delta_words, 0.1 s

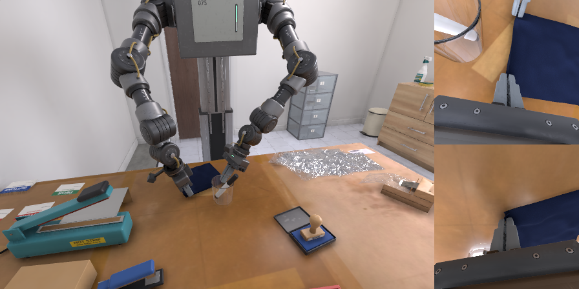R -125 495 572, 26 95 17, -47 -3 88, 2. L 8 495 645, -53 82 -24, -46 -4 88, 2. Camera 518, -2 46 89, 100 4 0

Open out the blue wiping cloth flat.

R left 8 up 18 away 12 tipaway 0 close 2 L left 7 up 20 away 12 tipaway 0 close 2
